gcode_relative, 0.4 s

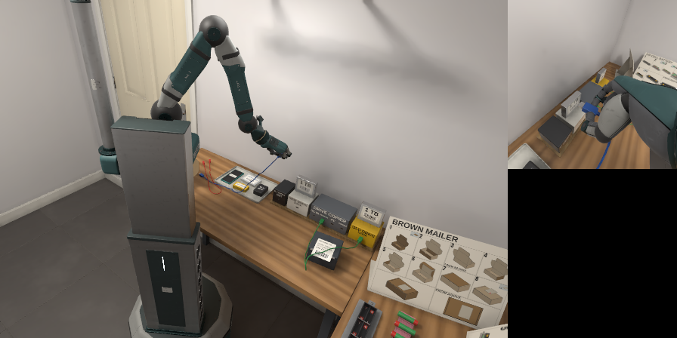R 179 -449 315, 44 -18 -88, -37 -93 0, 5, tips 18 33 106, 19 61 107, 6 45 63. Base. Camera -1012 -366 1005, 84 2 -54, 6 -100 6

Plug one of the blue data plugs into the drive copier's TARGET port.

G91 G1 X53.3 Y22.3 Z72.9 A0.0 B0.0 C7.2 S0.0
